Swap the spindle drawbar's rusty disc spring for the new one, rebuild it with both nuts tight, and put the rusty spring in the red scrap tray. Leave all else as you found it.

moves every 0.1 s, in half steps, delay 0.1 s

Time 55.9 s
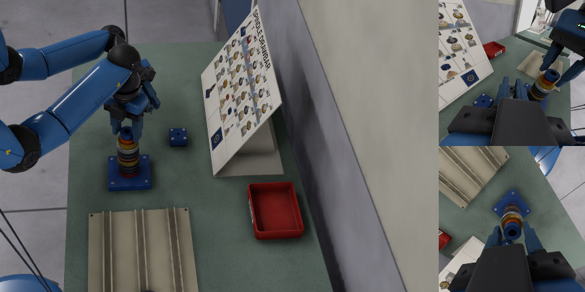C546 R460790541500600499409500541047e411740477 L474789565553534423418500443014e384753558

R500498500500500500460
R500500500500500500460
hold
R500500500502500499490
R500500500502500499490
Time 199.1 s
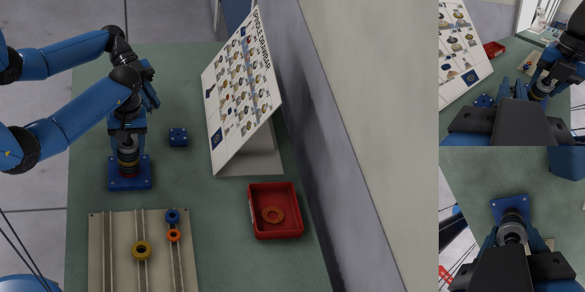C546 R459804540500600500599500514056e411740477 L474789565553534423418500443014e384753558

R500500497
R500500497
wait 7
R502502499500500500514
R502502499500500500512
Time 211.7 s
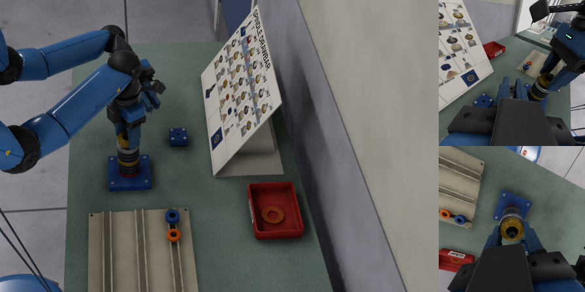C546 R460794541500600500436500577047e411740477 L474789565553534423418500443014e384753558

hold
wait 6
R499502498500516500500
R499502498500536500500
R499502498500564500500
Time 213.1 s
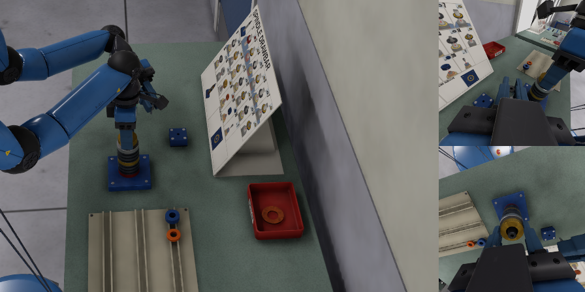C546 R460794540500600500507500600047e411740477 L474789565553534423418500443014e384753558

R499502498500606500500
R497502500500606500500
R497502500500604500500
R497502500500604500500
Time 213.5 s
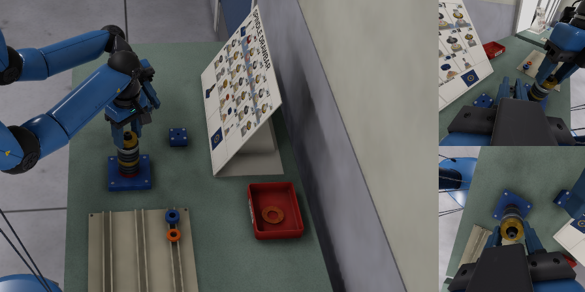C546 R460794540500600500576500565047e411740477 L474789565553534423418500443014e384753558

R497502500500604500500
R497502500500604500500
R497502500500606500500
R498502501500606500500
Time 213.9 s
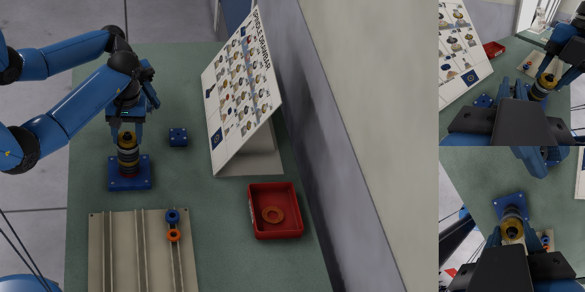C546 R459794540500600500600500492047e411740477 L474789565553534423418500443014e384753558

R498502501500604500500
R500502500500604500500
R500502500500604500500
R500502500500604500500
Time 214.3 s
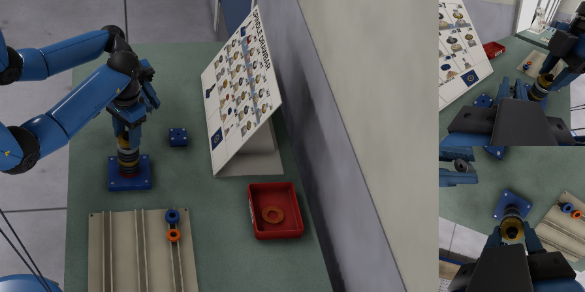C546 R459794540500600500564500423047e411740477 L474788565553534423418500443014e384753558

R500502500500604500500
R500502500500606500500
R500502500500606500500
R500502500500604500500
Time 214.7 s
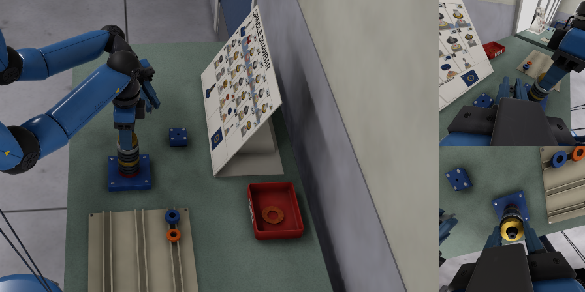C546 R459794541500600500490500400047e411740477 L474788565553534423418500443014e384753558

R500502500500604500500
R500502500500604500500
R502502499500604500500
R499502498500604500500
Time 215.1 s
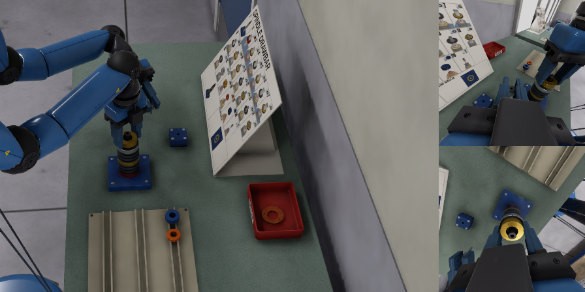C546 R459794541500600500423500437047e411740477 L474788565553534423418500443014e384753558

R499502498500606500500
R499502498500606500500
R500502497500600500500
R500502497500576500500
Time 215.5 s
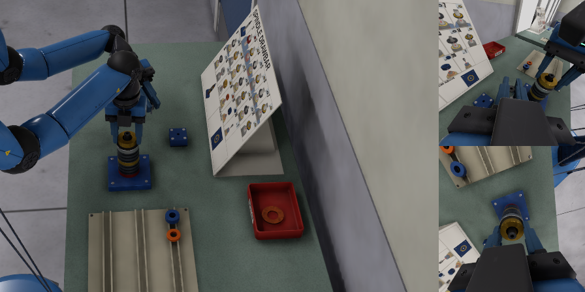C546 R459795541500600500401500511047e411740477 L474789565553534423418500443014e384753558

R499502498500548500500
R499502498500524500500
hold
hold
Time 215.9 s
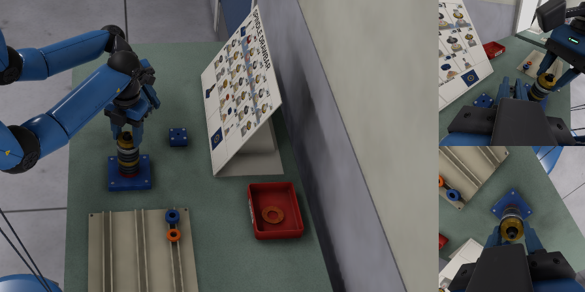C546 R460795541500600500409500541047e411740477 L474789565553534423418500443014e384753558

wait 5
R499504498500500500514
R499504498500500500512
hold
hold
hold
R500498500
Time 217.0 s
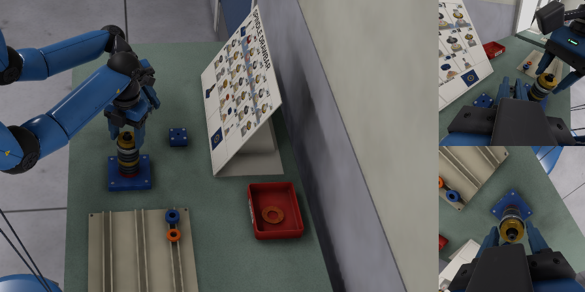C546 R459795541500600500409500541059e411740477 L474789565553534423418500443014e384753558

R500498500500498500500
R500498500500486500500
R500498500500468500500
R500498500500438500500
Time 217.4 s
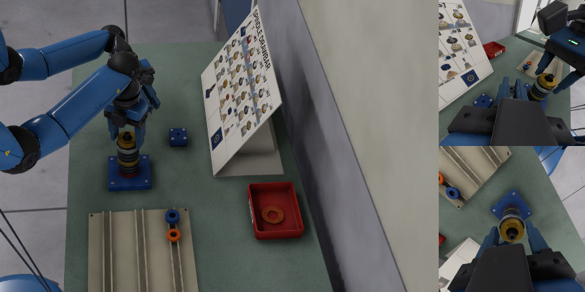C546 R459795541500600500406500534059e411740477 L474788565553534423418500443014e384753558

R502500499500412500500
R500500500500400500500
R500500500500396500500
R500500500500396500500
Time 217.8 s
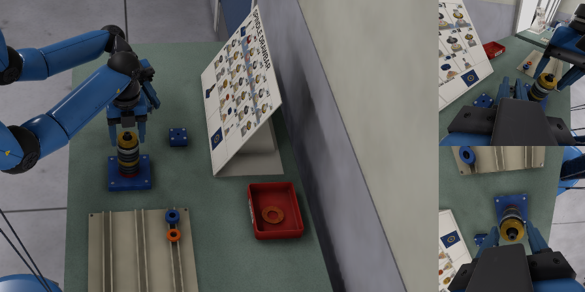C546 R459795541500600500405500468059e411740477 L474789565553534423418500443014e384753558

R500500500500398500500
R500500500500398500500
R500498500500396500500
R499498498500396500500
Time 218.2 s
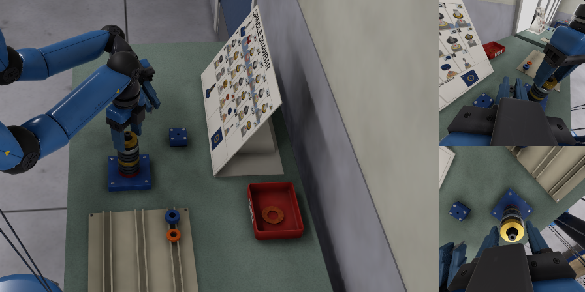C546 R459795541501600500456500410059e411740477 L474789565553534423418500443014e384753558

R499500498500398500500
R500500500500398500500
R500500500500396500500
R500500500500396500500
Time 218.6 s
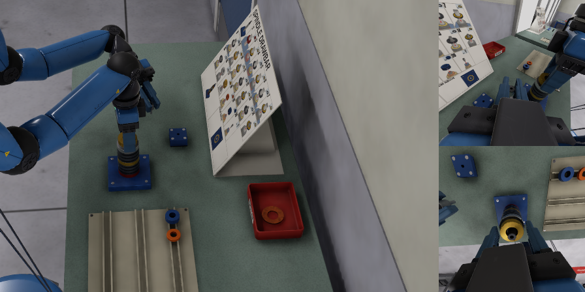C546 R459795540500600501533500406059e411740477 L474788565553534423418500443014e384753558

R500500500500396500500
R500500500500396500500
R500500500500398500500
R500500500500398500500
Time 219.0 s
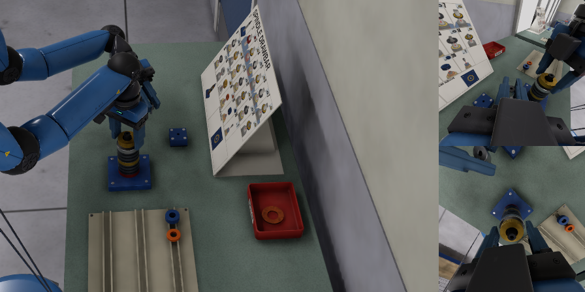C546 R459795540500600501591501457059e411740477 L474789565553534423418500443014e384753558

R500498500500396500500
R497498500499396498500
R497500500499396498500
R500500500500396500500
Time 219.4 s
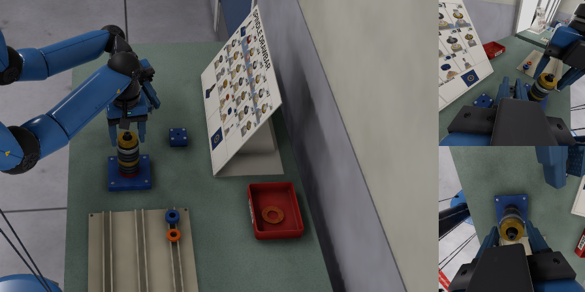C546 R459795540500600500594500535059e411740477 L474789565553534423418500443014e384753558

R500500500500398500500
R500500500500398500500
R499500498500396500500
R499498498500396500500
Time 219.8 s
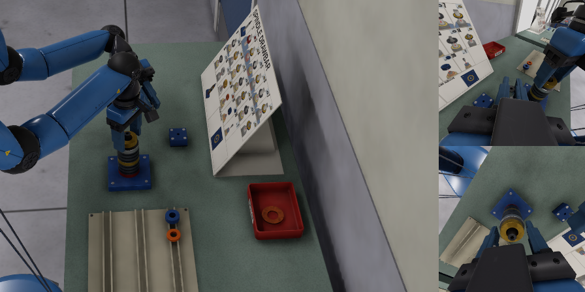C546 R460795540500600500550500587059e411740477 L474789565553534423418500443014e384753558

R500500500500396500500
R500500500500398500500
R500498500500400500500
R500498500500422500500
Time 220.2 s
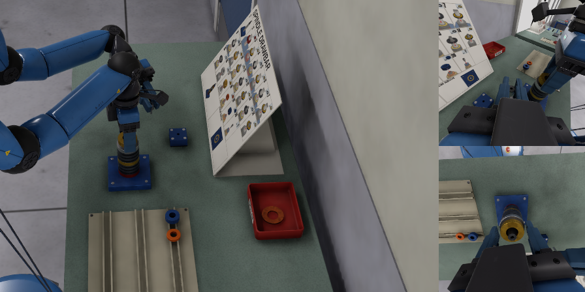C546 R460795540500600499465501594059e411740477 L474789565553534423418500443014e384753558

R500498500500450500500
R499500498500476500500
hold
hold
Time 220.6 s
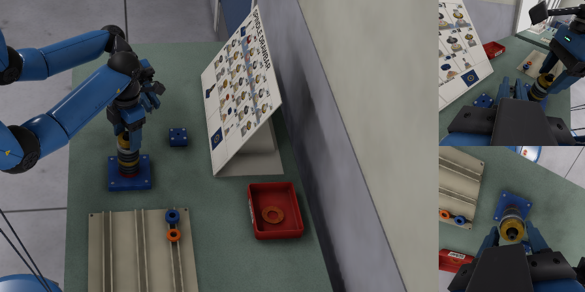C546 R460795540500600499436501577059e411740477 L474789565553534423418500443014e384753558

R500498500500500500460
R500498500500500500460
R500500500500500500460
R500500500
hold
R500498500500500500490
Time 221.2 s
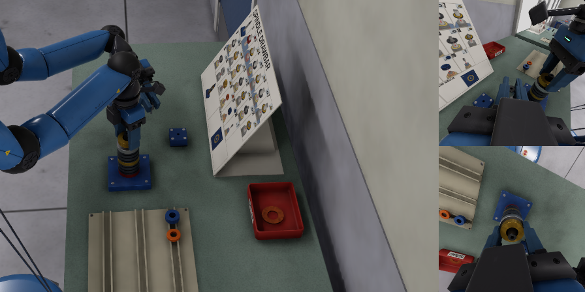C546 R460795541500600499436501577048e411740477 L474789565553534423418500443014e384753558

R500498500500502500490
R500500500500514500490
R500500500500532500500
R500500500500560500500
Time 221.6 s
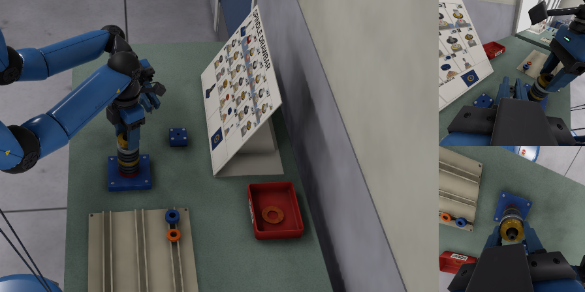C546 R460795541500600499442501582047e411740477 L474788565553534423418500443014e384753558

R500500500500588500500
R500500500500600500500
R500500500500604500500
R502500499500604500500
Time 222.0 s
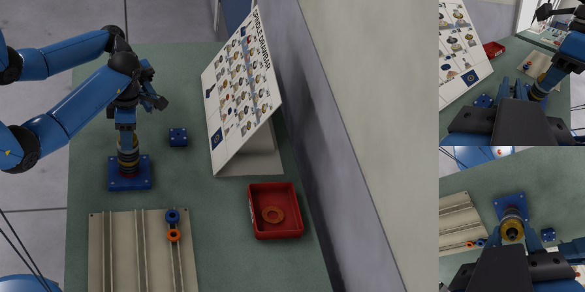C546 R460795540500600499505501600047e411740477 L474789565553534423418500443014e384753558

R502500499500604500500
R502500499500604500500
R502500499500604500500
R502500499500604500500
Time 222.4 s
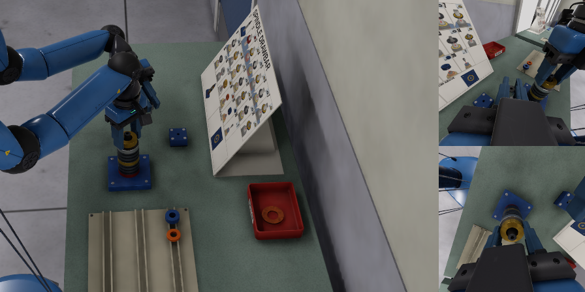C546 R460795540499600500568501573047e411740477 L474788565553534423418500443014e384753558

R502500499500604500500
R502500499500604500500
R500500500500602500500
R500500500500602500500
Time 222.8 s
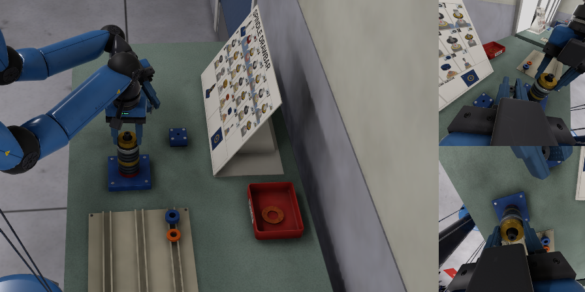C546 R459795540499600500600501493047e411740477 L474788565553534423418500443014e384753558

R500500500500604500500
R500500500500604500500
R500500500500604500500
R500500500500604500500
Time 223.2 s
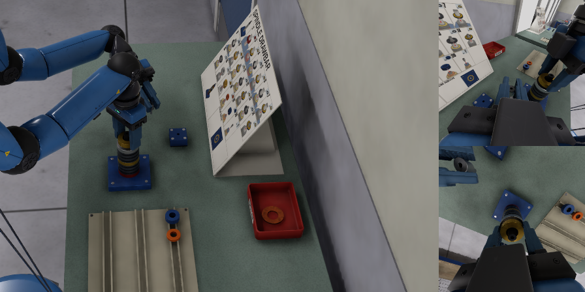C546 R459795540500600501565501424047e411740477 L474788565553534423418500443014e384753558

R500500500500602500500
R500500500500602500500
R500500500500604500500
R500500500500604500500
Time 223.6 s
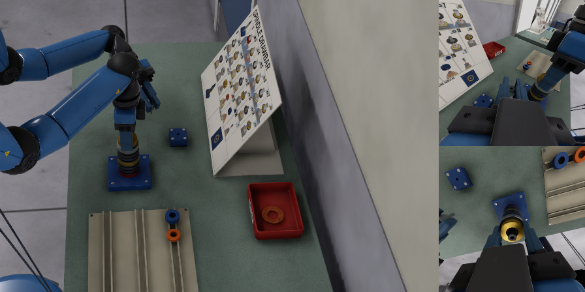C546 R459795541500600501492501400047e411740477 L474788565553534423418500443014e384753558

R500500500500604500500
R500500500500604500500
R500500500500604500500
R500500500500604500500
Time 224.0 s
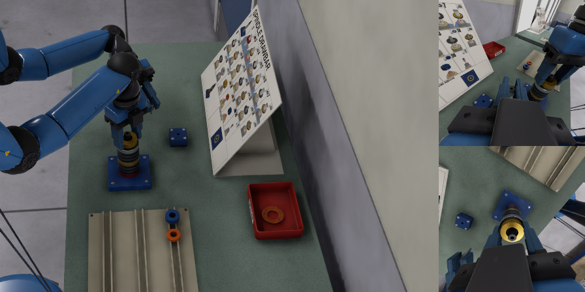C546 R459795541501600500430501429047e411740477 L474788565553534423418500443014e384753558

R500500500500602500500
R500500500500602500500
R500500500500600500500
R500500500500578500500
